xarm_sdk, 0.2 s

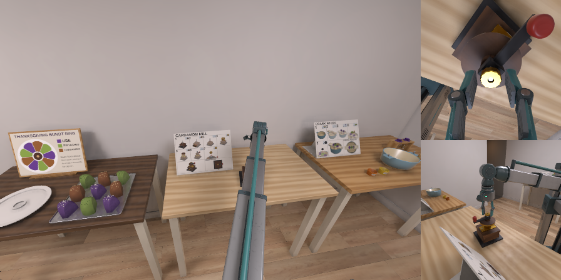R 420 -688 1028, 0 0 -100, -13 -99 0, 38. Base. Camera 19 106 1651, 62 -61 -49, -70 -71 0
arm.set_servo_cartesian([419.6, -687.5, 1027.6, -179.8, -0.1, -7.7])
arm.set_gripper_position(339)
base.move(0.0, 0.0, 0.0)

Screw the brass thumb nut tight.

arm.set_servo_cartesian([419.4, -687.7, 1027.6, -179.8, -0.1, 33.3])
base.move(0.1, 0.2, 0.0)
